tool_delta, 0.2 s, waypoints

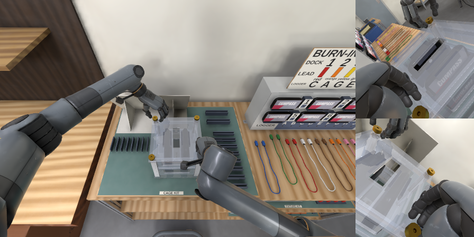R 90 589 281, -1 100 1, 2 -1 100, 35, tips 16 21 123, 26 73 124, 6 73 125, -15 73 121. L -102 587 475, 0 100 0, -97 0 24, 35, tips 17 -21 123, 26 -73 125, 6 -73 124, -15 -73 121. Base. Head -1 52. Camera 816, 0 78 62, 100 0 0

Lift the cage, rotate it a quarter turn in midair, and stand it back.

R500500500500500498499t500499500i500500500m500500500r500500500 L500500500500500499501t500500500i500500500m500500500r500500500 B500500500 E502499
